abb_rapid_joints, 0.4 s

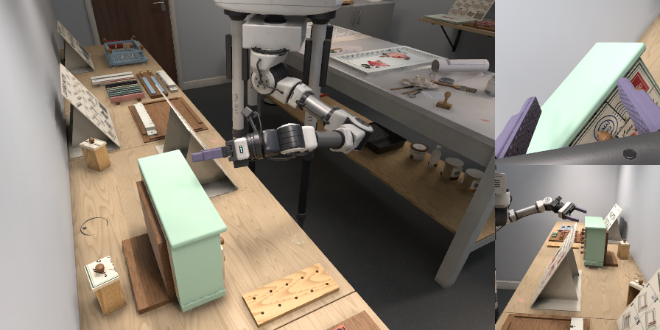R joints -70 71 75 112 50 49 78, 740 -76 274, 26 -95 -20, -88 -15 -45, 82. Torso joints 683. Base. Camera 1406 208 718, -81 -20 -55, -24 97 0
MoveAbsJ [-70.3,70.8,75.5,111.7,49.8,48.9,77.8], vmax, fine, tool0;
g_MoveTo 82.4;
Set_torso [682.7];
Set_base [0.0,0.0,0.0];

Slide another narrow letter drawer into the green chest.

MoveAbsJ [-60.3,79.8,72.9,114.8,51.1,51.4,77.0], vmax, fine, tool0;
Set_torso [681.9];
